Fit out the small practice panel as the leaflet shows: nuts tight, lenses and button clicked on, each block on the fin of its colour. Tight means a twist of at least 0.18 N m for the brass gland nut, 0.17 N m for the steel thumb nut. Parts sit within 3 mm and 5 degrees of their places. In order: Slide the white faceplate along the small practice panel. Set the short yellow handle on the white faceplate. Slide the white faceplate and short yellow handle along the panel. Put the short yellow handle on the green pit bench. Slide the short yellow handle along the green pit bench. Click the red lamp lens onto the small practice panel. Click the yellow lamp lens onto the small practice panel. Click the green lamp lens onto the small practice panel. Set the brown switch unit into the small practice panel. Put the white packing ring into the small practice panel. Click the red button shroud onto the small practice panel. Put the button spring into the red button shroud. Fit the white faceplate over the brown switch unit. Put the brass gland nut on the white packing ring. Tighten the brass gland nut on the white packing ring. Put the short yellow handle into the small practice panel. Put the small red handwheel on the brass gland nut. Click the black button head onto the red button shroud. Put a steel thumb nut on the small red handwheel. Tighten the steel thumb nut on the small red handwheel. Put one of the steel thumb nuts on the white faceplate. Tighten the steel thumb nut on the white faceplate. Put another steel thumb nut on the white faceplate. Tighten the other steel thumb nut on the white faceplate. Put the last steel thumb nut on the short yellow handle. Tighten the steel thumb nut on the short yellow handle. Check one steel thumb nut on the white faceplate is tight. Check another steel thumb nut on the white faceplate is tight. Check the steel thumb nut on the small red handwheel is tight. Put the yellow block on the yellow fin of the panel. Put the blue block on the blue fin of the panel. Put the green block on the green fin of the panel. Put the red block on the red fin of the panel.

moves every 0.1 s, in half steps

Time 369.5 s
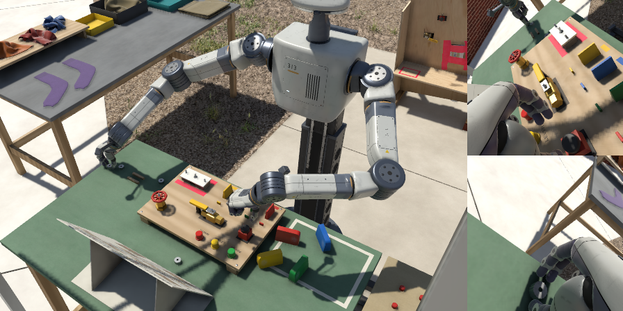C541 R364788573500600501417499556031t515525624i524570625m506572625r490540565l479539559e438711617 L501754472499600501583501444041t515481624i524425626m507426625r490460566l478461560e600712465

Rt500499501i500499501m500498501r500500501l500500501
R501502502t500503500i500499500m500498500r501500500
Rt500498500r500500501
Rt500498500
Ri500501500
Rt500504500i500495500m500495500
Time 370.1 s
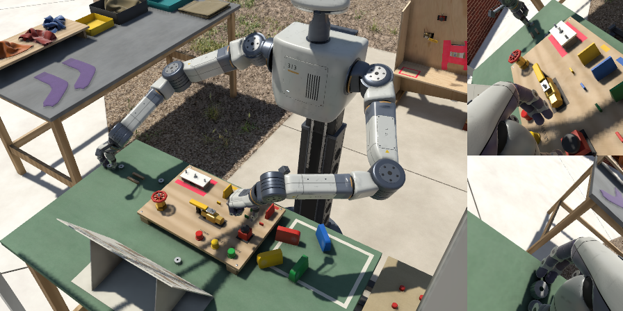C541 R364789573499600501417499556030t515525624i524569625m506570625r490540566l478539560e438712616 L501754472499600501583501444041t515481624i524425626m507426625r490460566l478461560e600712465

Ri500495500
Ri500495500m500495500
Rt500504500i500495500m500495500
Rt500504500i500495500m500495500
Ri500495500m500495500
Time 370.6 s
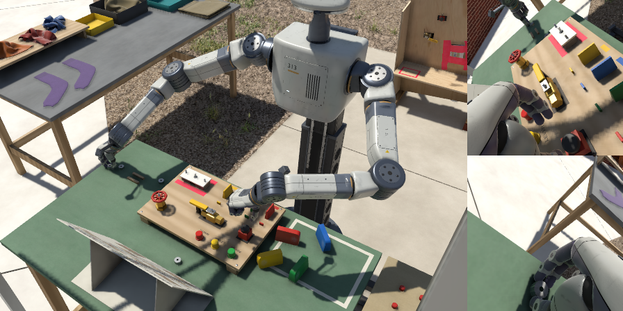C541 R364789573499600501417499556017t515530625i524562626m506562626r490540566l478539560e438712616 L501754472499600501583501444041t515481624i524425626m507426625r490460566l478461560e600712465

Rt500501500i500499500m500499500
Rt500505499i499498499m500498499r500500499
Rt501510497i499496498m500496498r500500497l501500498
Rt501512496i499494498m500495497
Rr500500497l501500497
Rt501511497i499493498m500494498r500500497
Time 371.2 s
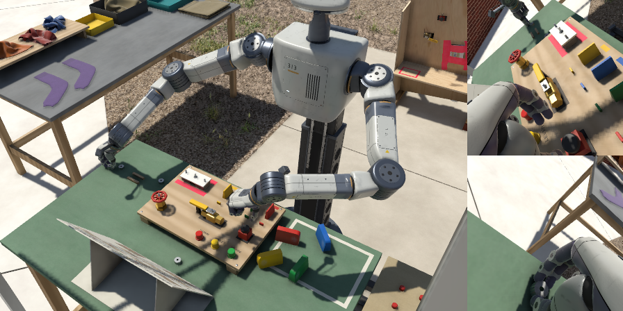C541 R364789573500600501417499556014t515531624i524561625m506561625r490540563l479539557e438712616 L501754472499600501583501444041t515481624i524425626m507426625r490460566l478461560e600712465

Rr500500497l501500498
Rr500500497l500500498
R500498500
R499492498r500501497l500500498
R500480500
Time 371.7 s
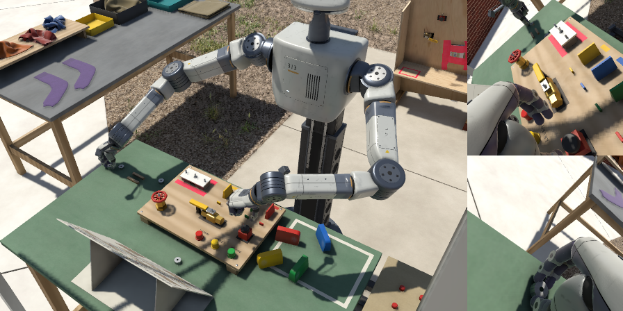C541 R364789573500600501417499556014t515531624i524560625m506560625r490540559l479539554e438712617 L501754472499600501583501444041t515481624i524425626m507426625r490460566l478461560e600712465

R500468500t501512497r500501498l500501498
R498460501
R500454500499500498500e492474513
R499462498r500501499l500501499
R500478500
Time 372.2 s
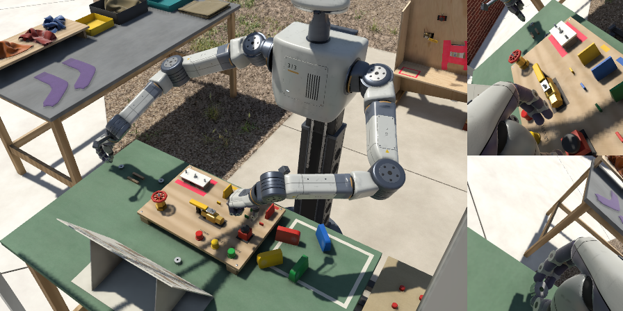C541 R363779573500600500417500556014t515531624i524560625m506560625r490541557l478541552e437707620 L501754472499600501583501444041t515481624i524425626m507426625r490460566l478461560e600712465

R500496500
Rr499501499l500501499
hold
R500498497
R507490492500490500500
